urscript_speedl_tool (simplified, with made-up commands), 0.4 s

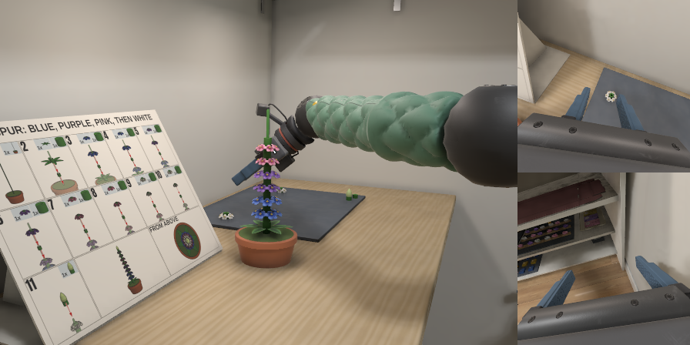R 703 517 1229, -74 54 40, 47 0 88, 110. L -33 206 1069, -74 65 20, 26 0 97, 49. Base. Camera 1082, 0 18 98, 100 -1 0

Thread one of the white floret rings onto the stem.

right: speedl(in_tool([0.000, 0.000, 0.000, 0.00, 0.00, 0.00]), a=5)
right: rq_move(0)
left: speedl(in_tool([-0.023, 0.070, 0.150, -0.05, 0.01, 0.06]), a=5)
left: rq_move(142)
set_base([0.000, 0.000, 0.000])
